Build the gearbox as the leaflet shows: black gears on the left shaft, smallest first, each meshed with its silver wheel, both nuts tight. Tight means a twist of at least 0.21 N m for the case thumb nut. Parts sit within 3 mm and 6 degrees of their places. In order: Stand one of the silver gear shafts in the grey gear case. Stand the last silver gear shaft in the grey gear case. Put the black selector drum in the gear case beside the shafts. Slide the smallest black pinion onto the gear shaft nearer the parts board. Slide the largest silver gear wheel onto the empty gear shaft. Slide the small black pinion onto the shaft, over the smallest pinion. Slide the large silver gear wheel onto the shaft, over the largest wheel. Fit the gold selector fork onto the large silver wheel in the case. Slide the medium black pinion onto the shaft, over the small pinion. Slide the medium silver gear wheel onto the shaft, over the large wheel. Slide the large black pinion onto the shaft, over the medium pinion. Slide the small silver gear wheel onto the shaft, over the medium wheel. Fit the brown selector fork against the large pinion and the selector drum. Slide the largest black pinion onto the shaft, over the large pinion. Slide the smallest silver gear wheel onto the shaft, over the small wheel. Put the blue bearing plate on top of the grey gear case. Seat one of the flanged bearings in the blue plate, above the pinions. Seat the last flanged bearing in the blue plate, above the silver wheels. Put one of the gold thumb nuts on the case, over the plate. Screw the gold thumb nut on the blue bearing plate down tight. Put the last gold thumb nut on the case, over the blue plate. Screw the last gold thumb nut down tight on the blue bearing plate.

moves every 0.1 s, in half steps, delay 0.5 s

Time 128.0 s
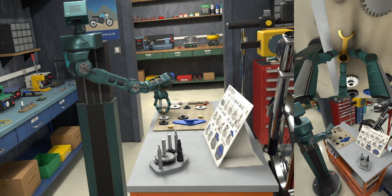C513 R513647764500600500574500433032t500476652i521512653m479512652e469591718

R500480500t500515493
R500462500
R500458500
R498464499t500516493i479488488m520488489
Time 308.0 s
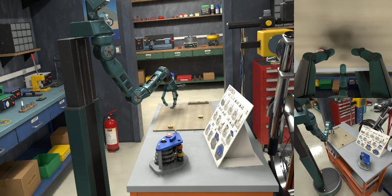C513 R531638776500600499437499422051t500466652i530517652m471517653e471608728

hold
hold
R500500500
R502508501
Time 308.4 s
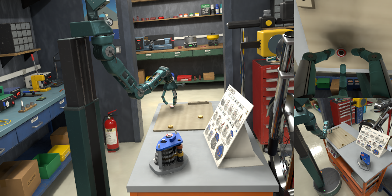C513 R531640791500600499443499418051t500466652i530517652m471517653e474603736

R502522501
R500530500
R500530500
R500522500
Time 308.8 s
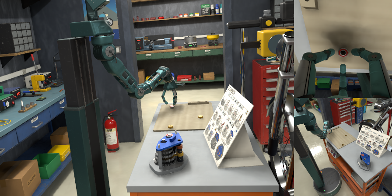C513 R531640792500600500443500418051t500466652i530517652m471517653e474603737

hold
hold
hold
Rt500506500i495497500m505497500
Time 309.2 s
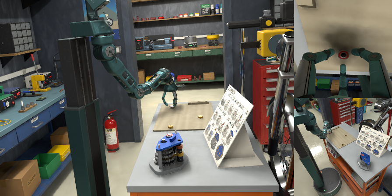C513 R532644792500600500443500418051t500466652i530517652m471517653e473604736

Rt500511500i490494500m510494500
Rt500512500i490494500m511494500
Rt500505500i495497500m504498500
Rt500505497i492496496m508496496
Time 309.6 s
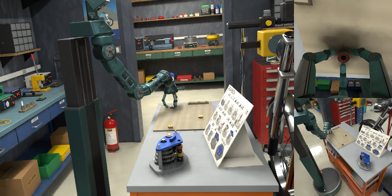C513 R532646792500600500443500418051t500466652i530517652m471517653e473604736

Rt500513493i482489490m518489489
Rt500521489i473484483m527484482
Rt500521490i473484483m527484483
R501490498
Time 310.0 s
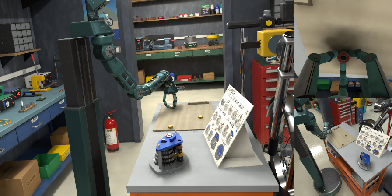C513 R532646792500600500443500418032t500477653i522513653m479512653e473604736

R500472497
R501460498
R500462500
R502472501499500502500
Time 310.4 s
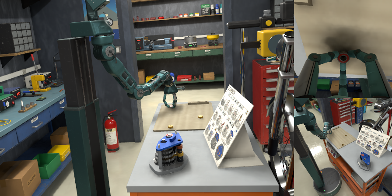C513 R532647792500600500443500418028t500479651i520512652m481511651e473604736

hold
hold
hold
hold
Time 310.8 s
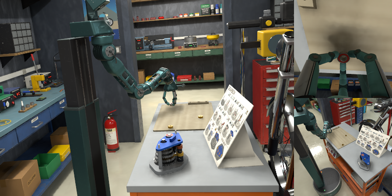C513 R532641792500600500443500418028t500479651i520512652m481511651e474604736

R500494476500504500500
R502488447500508500500
R504484416500512500500
R505480398500516500500
R504480389500518500500
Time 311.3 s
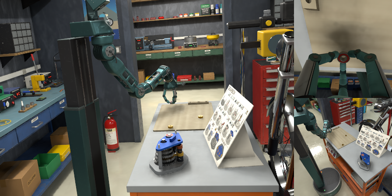C513 R532638792500600499443499418028t500479651i520512652m481511651e475602737

R504480389500520500500
R504480392499520502500
R503478391499522502500
R501478390499524502500
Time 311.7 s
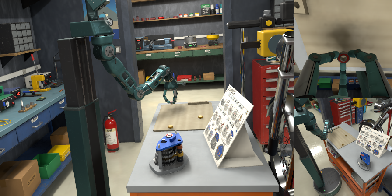C513 R532636782500600500439500421028t500479651i520512652m481511651e473606732

R501480387497524500500
R499480386497524500500
R501478387499526502500
R500476388499528502500
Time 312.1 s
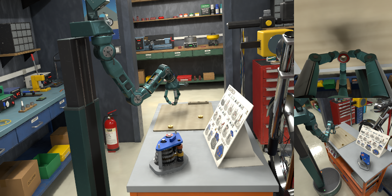C513 R533632758500600501428500431028t500479651i520512652m481511651e471610721

R498474390497528500500
R496476390497528500500
R496476390499530502500
R497478389500530500500
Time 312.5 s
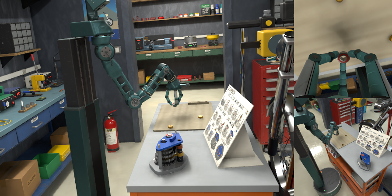C513 R533627734500600501417500445028t500479651i520512652m481511651e469612712

R500478388498530499500
R495480388497530500500i472485483m527486484
R493482391499530502500
R489484393499530502500
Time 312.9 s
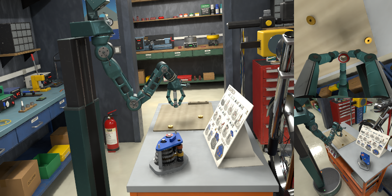C513 R533622710500600500407500463028t500479651i520512652m481511651e471612704

R486484393497530500500t500519490i472485482m527486483
R483484391498530499500i472485482m527486483
R481484387500530500500i472485483m527486484
R479486386499530502500i472485483m527486484
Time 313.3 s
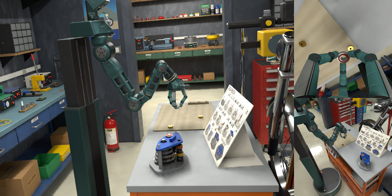C513 R532618686500600501401500485028t500479651i520512652m481511651e473611694

R476488386497530500500i472485483m527486484
R477490389498530499500i472485483m527486484
R477490392498528499500i472485483m527486484
R475492395497528500500i472485483m527486484
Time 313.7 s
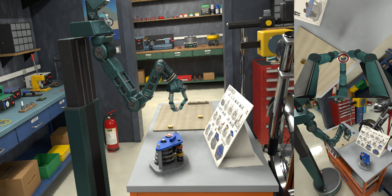C513 R529614663500600501400500508028t500479651i520512651m481511651e474608683

R470496394499530502500i472485483m527486484
R470500392500530500500i472485483m527486484
R470502389498528499500i472485483m527486484
R471504390497528500500i472485483m527486484
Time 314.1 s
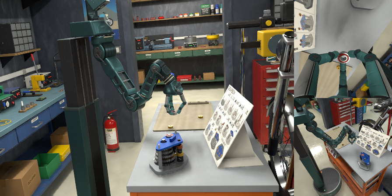C513 R524612638500600501405500530028t500479651i520512651m481511651e474604671

R473508391497530500500i472485483m527486484
R474510400497528500500i472485483m527486484
R476508414498524499500i472485483m527486484
R483506438498518499500i472485483m527486484
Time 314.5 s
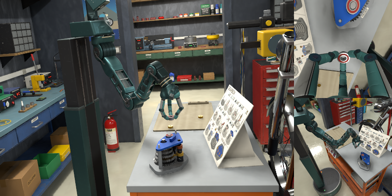C513 R518611615500600502413499550028t500479651i520512651m481511651e472598660

R489506460497512500500i472485483m527486484
R497502483i472485483m527486484
R500500497i472485483m527486484
R502500501498500499500i472485483m527486484
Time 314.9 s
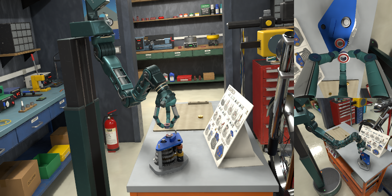C513 R512613592499600501426499567028t500479651i520512651m481511651e470591650

Ri472485483m527486484
R500500497t500519491i472485483m527487484
R496500482i472485483m527487484
R490500466i472485483m527487484
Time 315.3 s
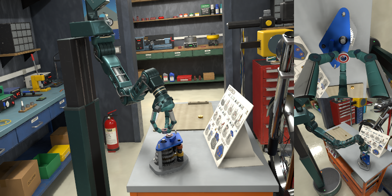C513 R509614582499600501433499574028t500479651i520512651m481511651e469587645

R488502462i472485483m527487484
R489506465i472485483m527487484
R492512477i472485482m527487484
R499518492i472485482m527487484
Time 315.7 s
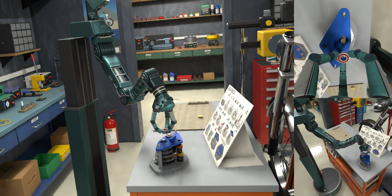C513 R509614582500600500433500574028t500479651i520512651m481511651e469588645

R502518501i472485482m527487484
R500516503i472486483m527487484
R500514500i472486483m527487484
R500514500i472486483m527487484
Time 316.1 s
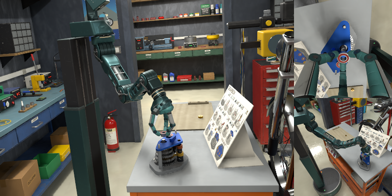C513 R507615574500600501433499574028t500479651i520512651m481511651e468583641

R500514500i472486483m527487484
R500512500i472486483m527487484
R500508500i472486482m527487484
Ri472486483m527487484
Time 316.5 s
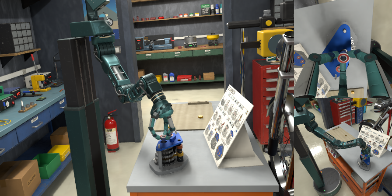C513 R506618573500600500433500574028t500479651i520512651m481511651e467584641

Ri472486482m527487484
Ri472486483m527487484
Rt500515493i478489488m521490489
R500502500t500505498i492496497m508496497
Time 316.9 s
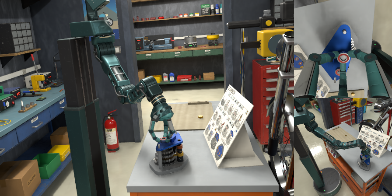C513 R506621573500600500433500574028t500479651i520512651m481511651e467585642

Rt500499500i501500500m499500500
R500502500t500499500
Rt500499500i501501500m499501500
Rt500499500
hold
Rm499500500
hold
R500500500
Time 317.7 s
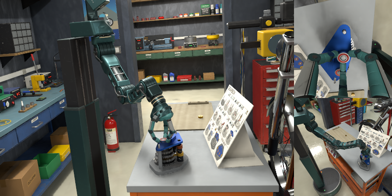C513 R506621573500600500433500574032t500476652i522513652m479512652e467585642

R500492500t500500499
R499482502
R497478500t500499500
R496482502t500498501i501500500m498501500
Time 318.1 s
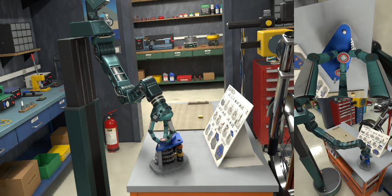C513 R506621573500600500433500574033t500476652i522513651m479512651e467585642

Rt500497502i501501501m498501501
R500496500t500498501
hold
Rt500505500i496498500m504498500
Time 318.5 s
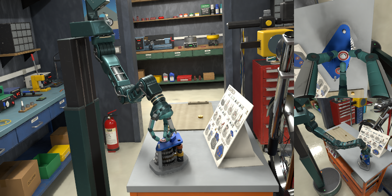C513 R506619573500600500433500574033t500476651i522513652m478513651e467585642

Rt500511500i491495500m509495500
Rt500512500i490494500m510494500
Rt500503499i495497498m505497498
Rt500510496i486492493m514492493
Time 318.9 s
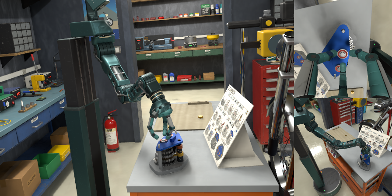C513 R506617573500600500433500574038t500473652i524514652m476514652e467584641

Rt500501500i499499500m501499500
Rt500508497i492495496m508495496
Rt500513493i485491490m515491490
Rt500498501i502501501m498501501
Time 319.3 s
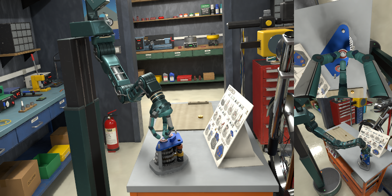C513 R506617573500600500433500574018t500484652i515509653m485509653e467584641

Rt500502499i495497498m504497498
R500504500t500494503i506503504m494503504
R500510500t500500501i500500501m500500501
R500512500t500506498i493496496m507496496
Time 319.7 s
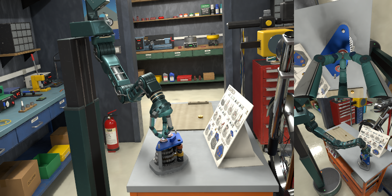C513 R506617573500600500433500574001t500490649i507504649m493504648e467584641

R500510500t500498501i503502502m497502502
R500502500t500489502i510506503m490506503
R500494500t500483502i516510503m485509503
R500492500t500485501i516510502m484509502
Ri510506500m490506500
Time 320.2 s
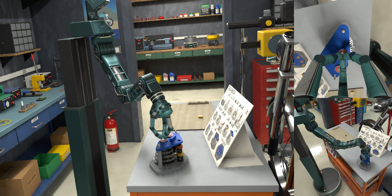C513 R506618573500600500433500574005t500488651i509505650m491505650e467584641

R500498500t500496500m495503500
Ri501501500
hold
hold
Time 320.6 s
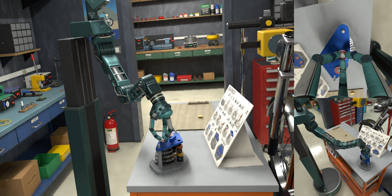C513 R506619573500600500433500574020t500480652i516509652m484509652e467585642

R500484500
R501468506
R502468524500496500500
R509480546500492500500
R516492573500488500500
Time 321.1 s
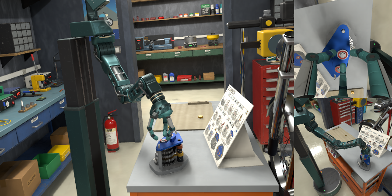C513 R506618573500600500433500574041t500471652i525515652m475515652e467584641

R522500592502484501500t500498500i502501500m498501500
R520508601502480501500
R516514601502480501500t500498500
R516516601502478501500
